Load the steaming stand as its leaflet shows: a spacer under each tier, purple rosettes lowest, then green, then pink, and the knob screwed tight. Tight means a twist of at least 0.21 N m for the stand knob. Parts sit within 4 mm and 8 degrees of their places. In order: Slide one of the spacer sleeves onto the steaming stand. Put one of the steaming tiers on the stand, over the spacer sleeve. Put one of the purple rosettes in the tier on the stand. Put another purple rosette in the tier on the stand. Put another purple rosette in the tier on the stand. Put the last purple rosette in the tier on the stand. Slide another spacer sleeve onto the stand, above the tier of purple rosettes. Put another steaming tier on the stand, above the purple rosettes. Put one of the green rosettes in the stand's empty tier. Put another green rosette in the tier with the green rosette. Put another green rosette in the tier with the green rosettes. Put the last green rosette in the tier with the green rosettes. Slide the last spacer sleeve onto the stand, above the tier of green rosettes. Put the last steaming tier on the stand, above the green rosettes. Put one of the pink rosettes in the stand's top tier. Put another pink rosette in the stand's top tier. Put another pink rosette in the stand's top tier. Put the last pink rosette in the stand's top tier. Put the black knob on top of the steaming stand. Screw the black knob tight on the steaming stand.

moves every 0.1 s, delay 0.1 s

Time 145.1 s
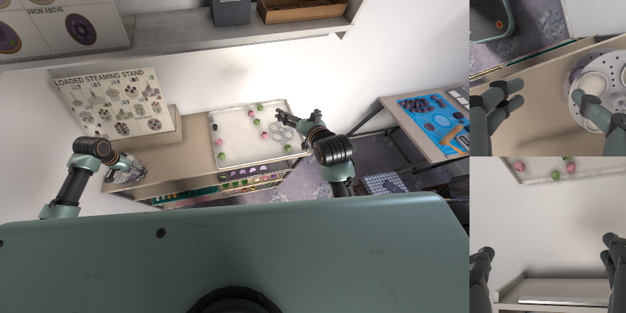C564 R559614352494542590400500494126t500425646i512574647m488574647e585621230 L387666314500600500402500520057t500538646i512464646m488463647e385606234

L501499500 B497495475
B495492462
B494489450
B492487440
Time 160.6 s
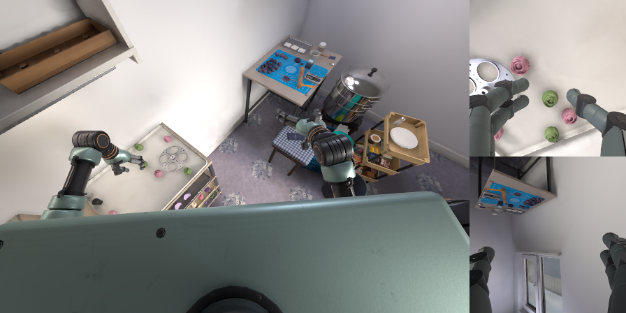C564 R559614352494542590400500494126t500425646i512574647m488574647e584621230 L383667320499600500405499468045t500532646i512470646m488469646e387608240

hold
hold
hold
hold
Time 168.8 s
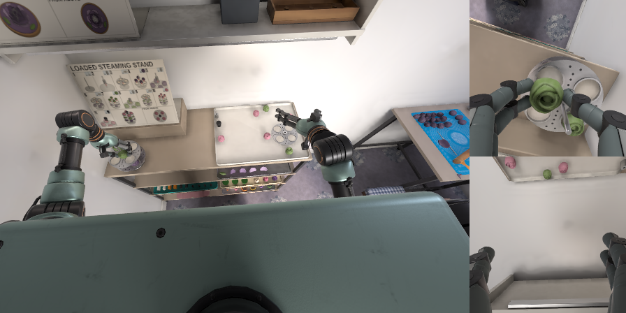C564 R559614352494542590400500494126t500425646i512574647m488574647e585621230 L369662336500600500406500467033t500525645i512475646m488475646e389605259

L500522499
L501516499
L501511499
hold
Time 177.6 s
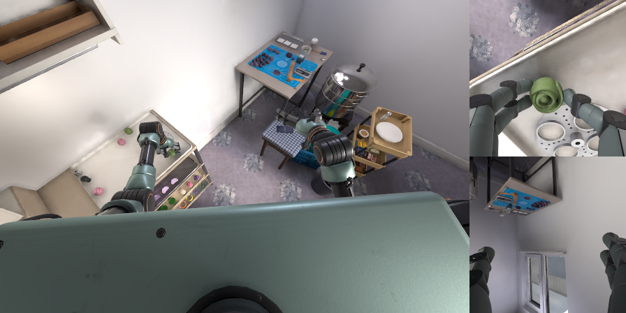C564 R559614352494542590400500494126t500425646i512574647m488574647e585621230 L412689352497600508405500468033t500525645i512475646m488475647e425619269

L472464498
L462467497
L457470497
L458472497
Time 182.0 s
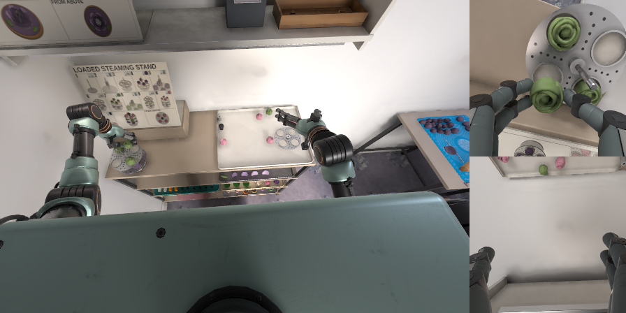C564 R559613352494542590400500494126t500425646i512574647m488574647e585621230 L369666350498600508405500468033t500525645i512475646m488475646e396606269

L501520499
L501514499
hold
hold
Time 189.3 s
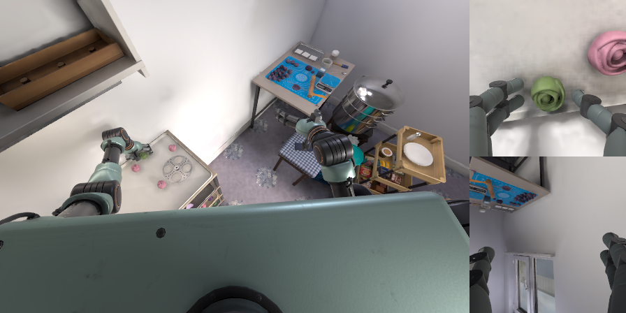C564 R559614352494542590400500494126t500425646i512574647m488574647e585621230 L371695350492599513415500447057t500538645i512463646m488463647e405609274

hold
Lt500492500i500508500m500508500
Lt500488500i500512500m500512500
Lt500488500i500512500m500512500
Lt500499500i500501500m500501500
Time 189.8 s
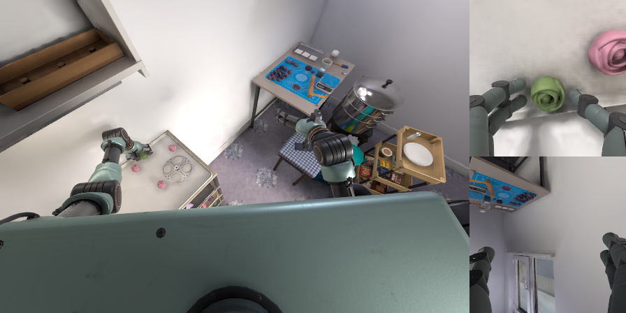C564 R559614352494542590400500494126t500425646i512574647m488574647e585621230 L371695350492599513415500447042t500530645i512471646m488471647e405609273

Lt500496499i500503500m500504499
Lt500492498i500506499m500506498
Lt500488497i500509499m500509498
Li500508498
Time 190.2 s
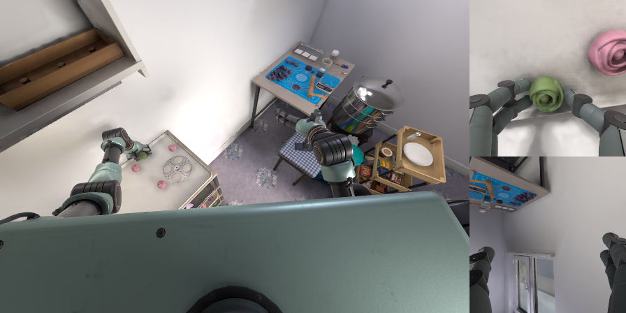C564 R559614352494542590400500494126t500425646i512574647m488574647e585621230 L371695350491599513415500447034t500526645i512473646m488475646e405609273

L501493499t500490497i500509498m500508498
L501482498
L502470494500503500500
L505464486500508500500
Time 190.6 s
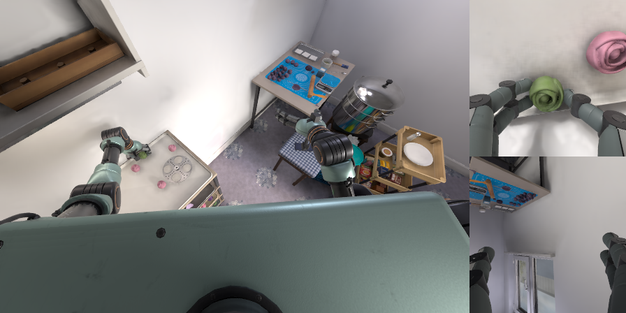C564 R559614352494542590400500494126t500425646i512574647m488574647e585621230 L372691350491599513415500447033t500525645i512474646m488476646e403611269

L509467477500513500500
L513476470500516500500
L515482467500518499500
L515484466500519499500
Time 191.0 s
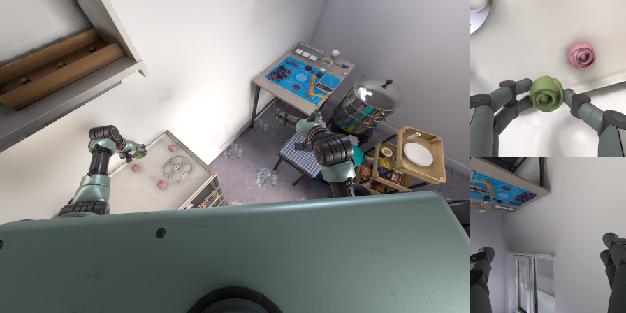C564 R559614352494542590400500494126t500425646i512574647m488574647e585621230 L376679340494599515407500464033t500525645i512474646m488476646e396613252

L514483467500519500500
L515483467500519500500
L515484467499518499500
L515484467499518499500
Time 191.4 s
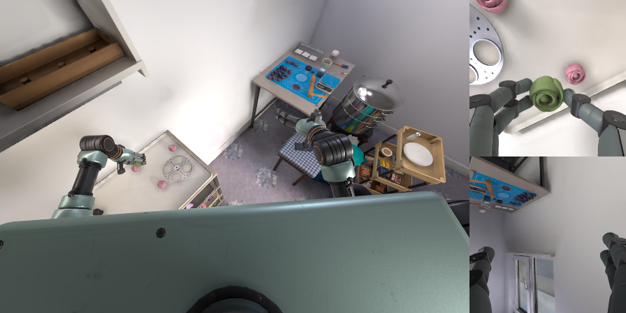C564 R559614352494542590400500494126t500425646i512574647m488574647e585621230 L382673327498599516401499490033t500525645i512474646m488476646e388608237

L513485470500517500500
L511488477500513500500
L507493486500508499500
L504496493
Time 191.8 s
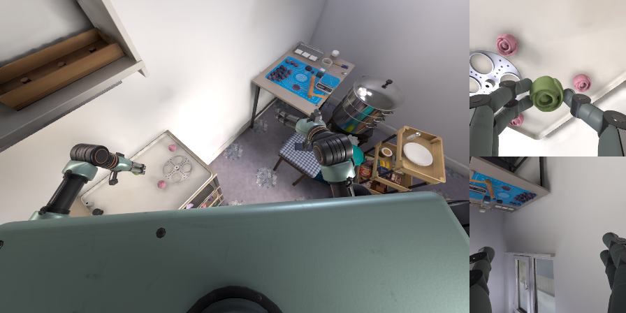C564 R559613352494542590400500494126t500425646i512574647m488574647e585621230 L386668317501599516400499510033t500525645i512474646m488476646e381601229

hold
hold
L500499500
L500499499500501500500 B498502503
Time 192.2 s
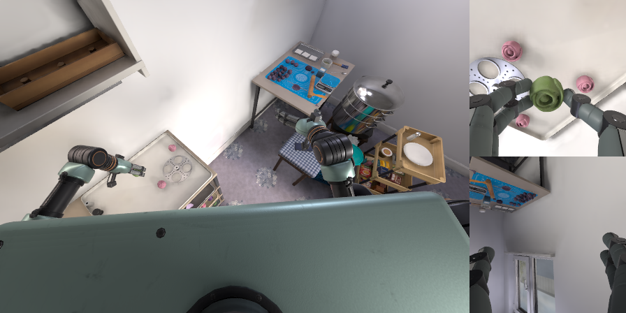C564 R559614352494542590400500494126t500425646i512574647m488574647e585621230 L387667315502599516401500513033t500525645i512474646m488476646e379599227

B492506510
L500499498500500500500 B483512522
B473518533
B465524544
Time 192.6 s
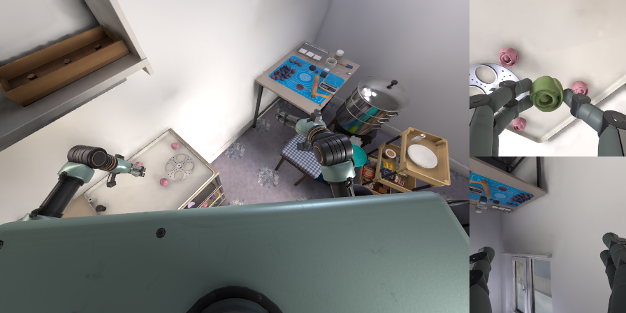C564 R559614352494543590400500494126t500425646i512574647m488574647e583621227 L386667314502599515401500513033t500525645i512474646m488476646e376598222

B456530554
B451533562
B447535567
B443537572
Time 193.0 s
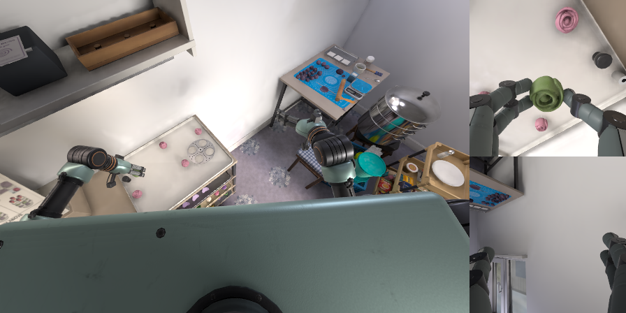C564 R559613352494542590400500494126t500425646i512574647m488574647e584621229 L387667315502599516401500513033t500525645i512474646m488476646e377598221

B440539575
B441537573
B442537572
B445535568
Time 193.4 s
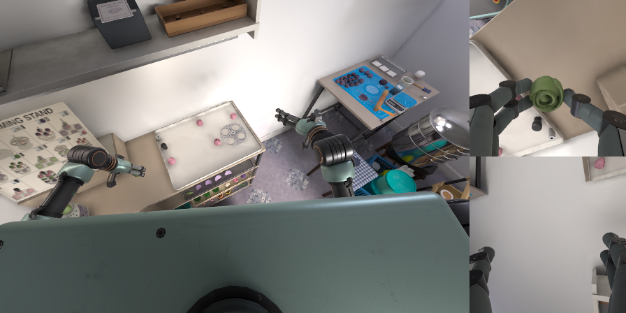C564 R559613352494542590400500494126t500425646i512574647m488574647e585621230 L387667315503599516401501513033t500525645i512474646m488476646e379598227

B451533563
B458528554
B465524545
B474517533
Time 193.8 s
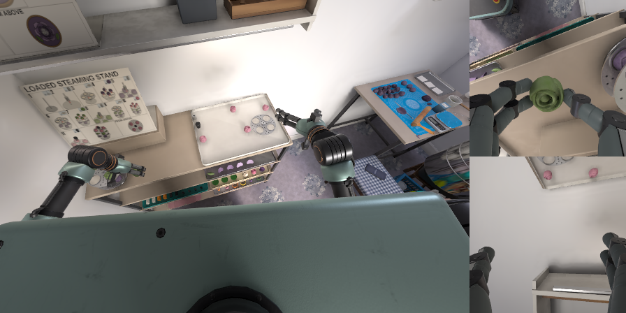C564 R560613353495542591400500494126t500425646i512574647m488574647e585621231 L387667316503599516401501513033t500525645i512474646m488476646e379599226

B484511521
B493505510
hold
hold
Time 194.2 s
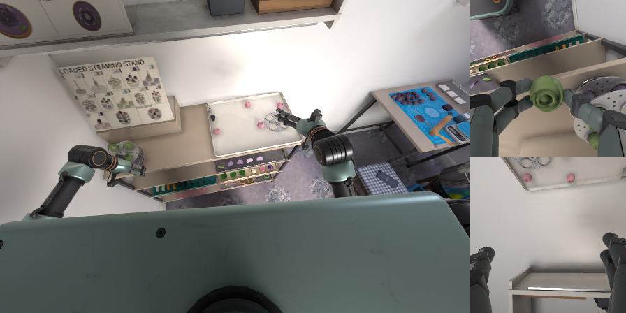C564 R560613353495542591400500494126t500425646i512574647m488574647e586621232 L387667316502599516401500513033t500525645i512474646m488476646e380599229

hold
hold
hold
hold
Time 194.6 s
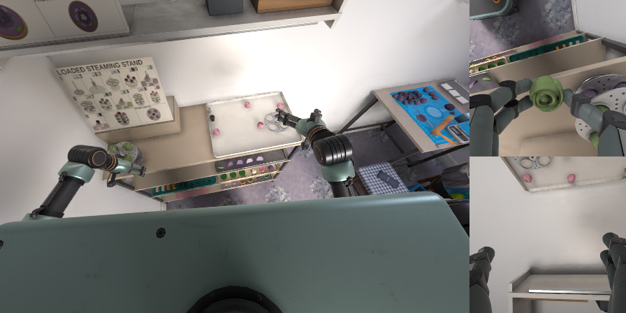C564 R559614352494542590400500494126t500425646i512574647m488574647e584621230 L387667315502599515401500513033t500525645i512474646m488476646e379599227

hold
hold
hold
hold
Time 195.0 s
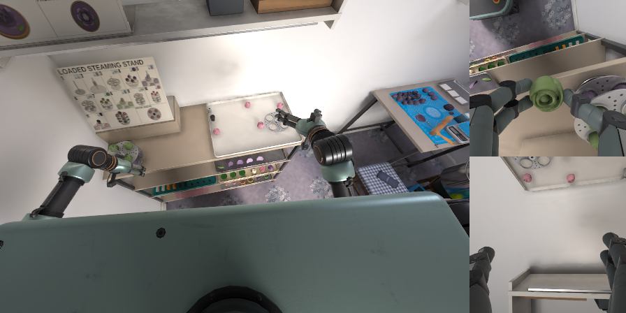C564 R559614353494542590400500494126t500425646i512574647m488574647e585621230 L387667315502599516401500513033t500525645i512474646m488476646e379599228

L490496503500504500500
L478493508500508500500
L465490514500512500500
L457489518500514500500
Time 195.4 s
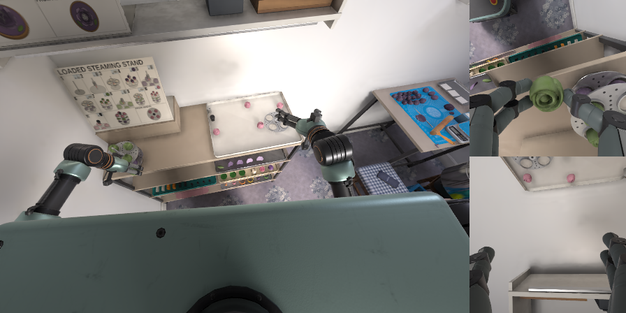C564 R559614353494542590400500494126t500425646i512574647m488574647e585621231 L381666318504599515402500520033t500525645i512474646m488476646e376596232

L453487520500516500500
L452487521500517501500
L452487520501517501500
L454490519501516501500
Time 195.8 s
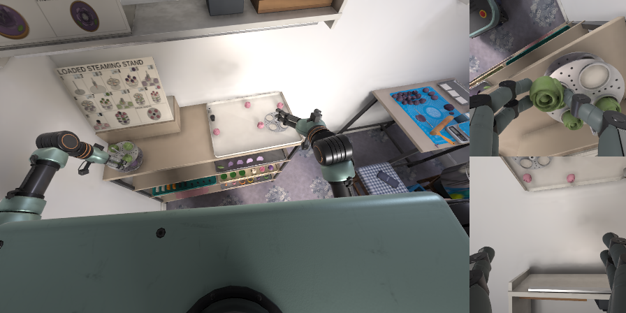C564 R559614352494542590400500494126t500425646i512574647m488574647e585621230 L362661327507599514409501542033t500525645i512474646m488476646e375594243

L464503514500512501500
L478519510500508501500
L491527504500504501500
L498525500
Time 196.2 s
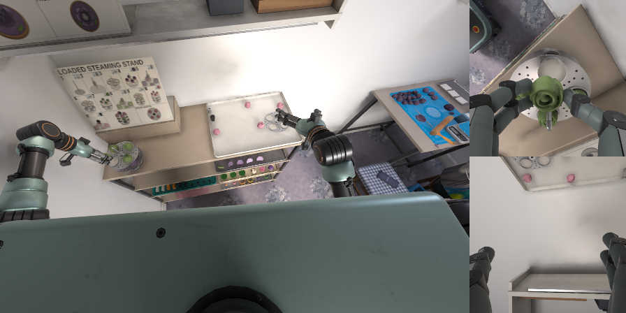C564 R559614352494542590400500494126t500425646i512574647m488574647e585621230 L348665332510599513417501556033t500525645i512474646m488476646e380597255

L501519498
L502513498
L501505499
hold
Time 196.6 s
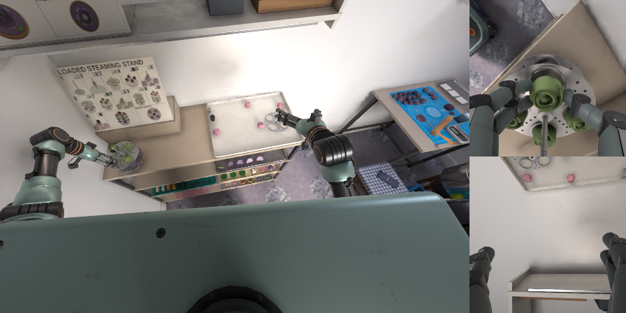C564 R559613352494542590400500494126t500425646i512574647m488574647e585621230 L348673332509599513417500556033t500525645i512474646m488476646e382599257

hold
L501499499
Lt500493498i500507498m500505499
Lt500498500i500502500m500502500
Lt500501500i500499500m500499500
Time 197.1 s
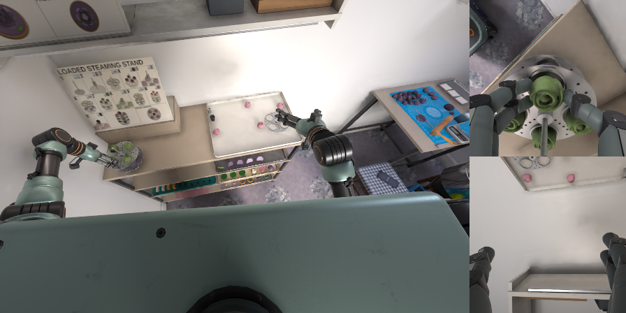C564 R559614352494542590400500494126t500425646i512574647m488574647e585621230 L348673332509599513417500556033t500525645i512474646m488476646e382599257

Lt500502500i500498500m500498500
Lt500503500i500497500m500497500
Lt500503500i500496500m500496500
Lt500503500i500498500m500496500
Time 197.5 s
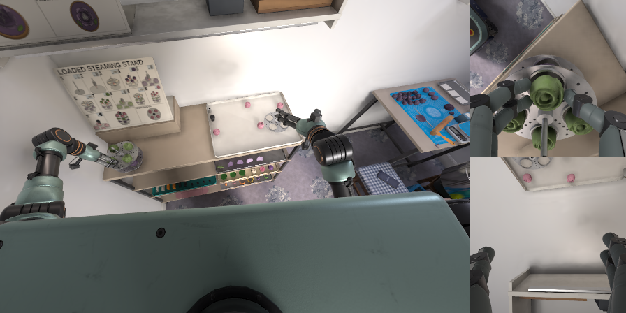C564 R559614352494542590400500494126t500425646i512574647m488574647e585621230 L348673332509599513417500556039t500528645i512471646m488473646e382599257

Lt500503500
Li500499500m500498500
hold
L501497499t500501500
L501488499
L503479498
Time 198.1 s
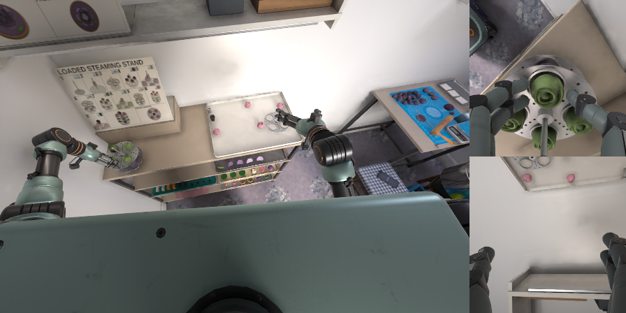C564 R559614352494542590400500494126t500425646i512574647m488574647e585621230 L348673332509599513417500556045t500532645i512469646m488470646e382599257

L511474494500499500500
L522476488500497500500
L535487482500496500500
L544499478500495500500
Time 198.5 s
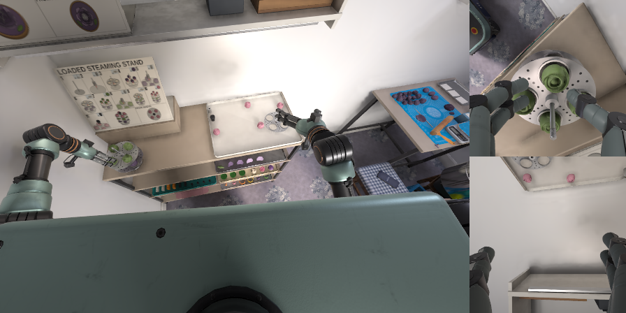C564 R559614352494542590400500494126t500425646i512574647m488574647e585621230 L354663329508599513416500554045t500532645i512469646m488470646e376596245

L549505476500495499500
L548505477500495499500
L547506477499495499500
L544506478499495500500
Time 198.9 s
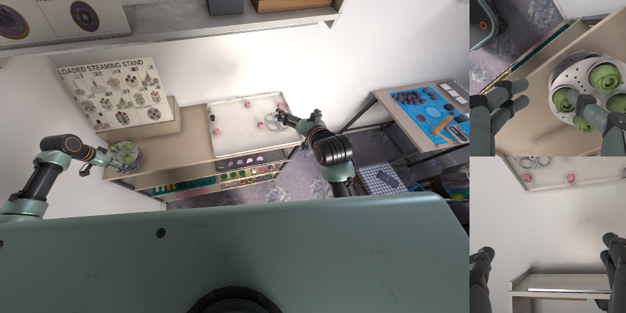C564 R559614352494542590400500494126t500425646i512574647m488574647e585621230 L370665322507599514412500548045t500532645i512469646m488470646e375595236

L536505482500496500500
L525502487500497499500
L513501492
L505500497
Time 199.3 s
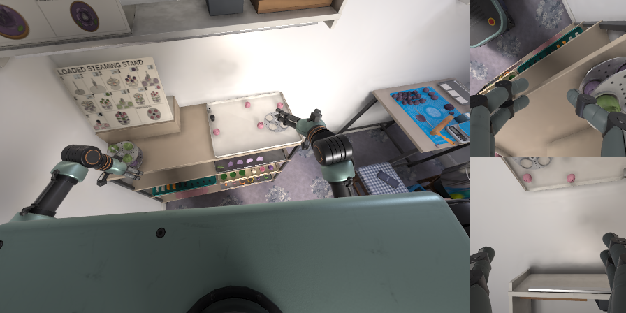C564 R559614353494542590400500494126t500425646i512574647m488574647e585621230 L386667314506599513409500542045t500532645i512469646m488470646e377596228

L501499499500500500500
hold
hold
B500500499
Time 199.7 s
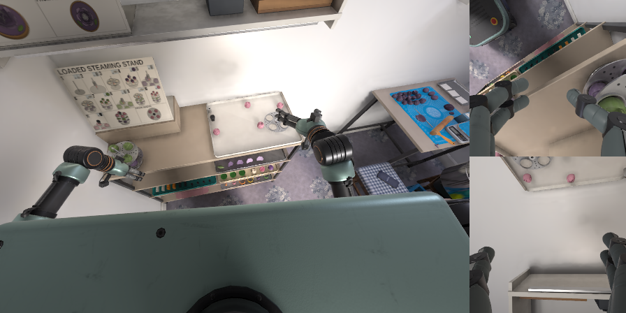C564 R559614352494542590400500494126t500425646i512574647m488574647e585621230 L386667313506599513409500542045t500532645i512469646m488470646e377596227

B504500492
B511501480
B520501464
B527501450
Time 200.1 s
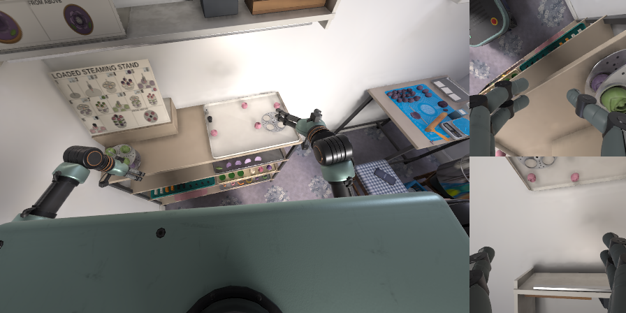C564 R559613353494542591400500494126t500425646i512574647m488574647e585621232 L386667314506599514409500542045t500532645i512469646m488470646e377596227

B533500440
B538500431
B541500425
B542500422
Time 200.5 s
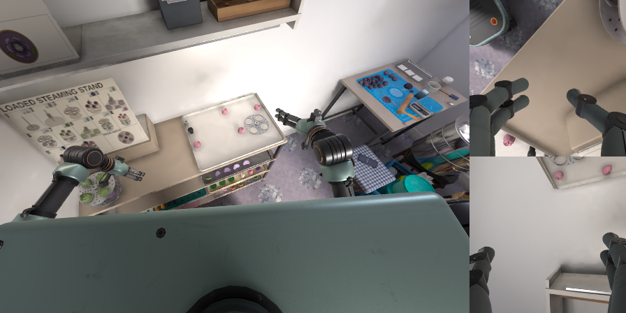C564 R559613353494542590400500494126t500425646i512574647m488574647e585621230 L386667314507599513409500542045t500532645i512469646m488470646e377596228

B540500425
B537499430
B534500436
B528500447
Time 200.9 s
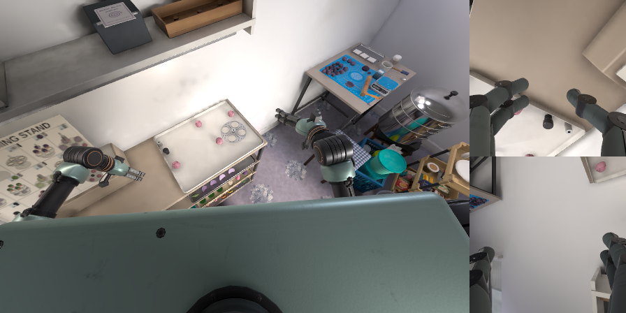C564 R559614352494542590400500494126t500425646i512574647m488574647e586621229 L386667313506599513409500542045t500532645i512469646m488470646e377596227

B521501459
B513500475
hold
hold
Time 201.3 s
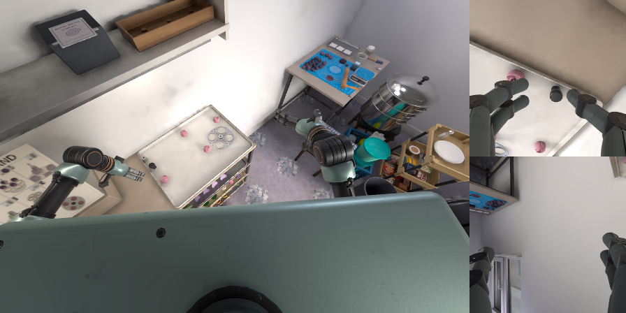C564 R559614352494543590400500494126t500425646i512574647m488574647e585621228 L386667312506599513409500542045t500532645i512469646m488470646e376595226

hold
hold
hold
hold
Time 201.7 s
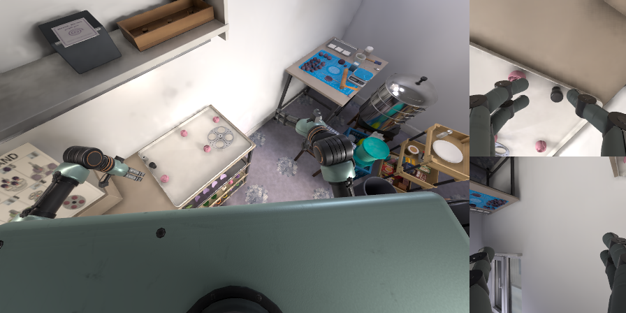C564 R559613353494542591400500494126t500425646i512574647m488574647e585621231 L386667314506599513409500542045t500532645i512469646m488470646e377596228

hold
L501499499
hold
hold
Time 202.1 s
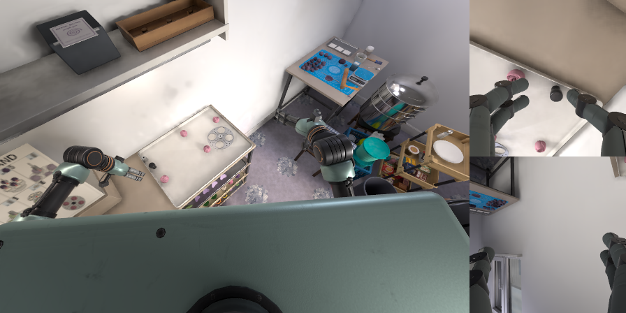C564 R559614352494542590400500494126t500425646i512574647m488574647e585621230 L386667313506599513409500542045t500532645i512469646m488470646e377596227

L500499501500499500500
L497502511500496500500
L492505523500492500500
L487508536499488501500
